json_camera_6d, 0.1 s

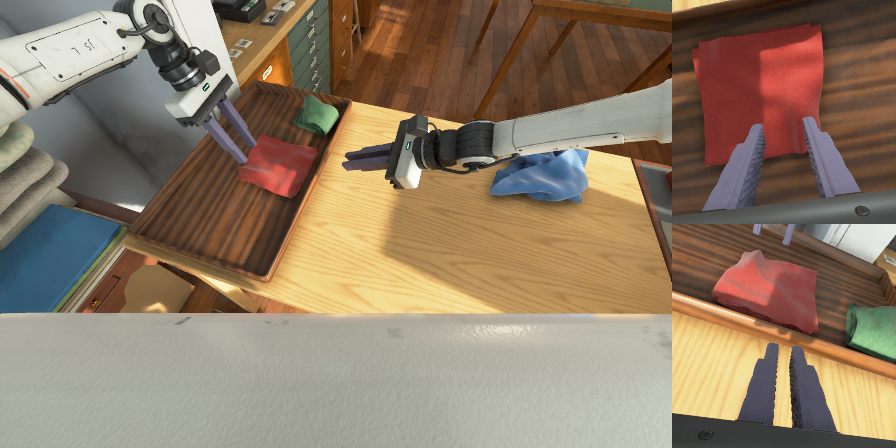R 33 -143 583, -75 -6 66, 29 -92 25, 13. L -211 -174 596, 31 51 80, -30 85 -43, 40. Base. Head 0 60. Camera 505, 0 -50 -87
{"right": {"position": [0.033, -0.143, 0.583], "rotation": [-0.593, -0.383, -0.708, 0.294, -0.922, 0.252], "gripper": 0.013}, "left": {"position": [-0.211, -0.174, 0.596], "rotation": [0.903, 0.115, -0.415, -0.304, 0.853, -0.425], "gripper": 0.040}, "base": [0.000, 0.000, 0.000], "head": [0.001, 1.046]}

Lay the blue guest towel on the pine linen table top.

{"right": {"position": [0.033, -0.143, 0.583], "rotation": [-0.593, -0.383, -0.708, 0.294, -0.922, 0.252], "gripper": 0.013}, "left": {"position": [-0.187, -0.189, 0.604], "rotation": [0.905, 0.131, -0.405, -0.305, 0.864, -0.402], "gripper": 0.040}, "base": [0.000, 0.000, 0.000], "head": [0.001, 1.046]}
